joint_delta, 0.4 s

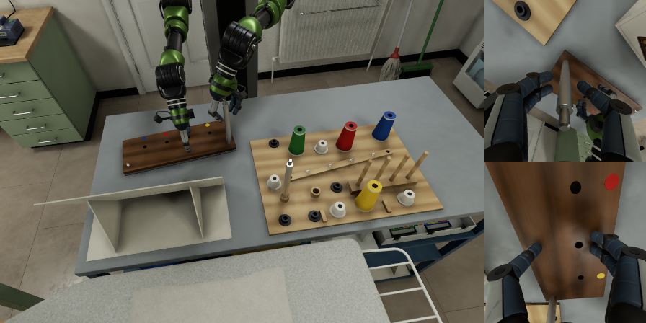R joints 11 -5 88 10 -44 164, 484 -284 38, 0 0 -100, -100 -1 0, 73, tips 0 -45 145, 12 45 146, -12 45 146. L joints -36 20 78 16 -62 155, 528 -135 167, -1 0 -100, 53 -85 -1, 36, tips 0 27 145, 12 -26 146, -12 -26 147. Torso joints 838. Base. Camera 1207 -209 813, -59 10 -80, 21 98 -4

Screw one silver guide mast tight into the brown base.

R499499491500510499499t500500500i500499500m500499500 L490494508442521593495t500496501i500504501m500505500 B500500500
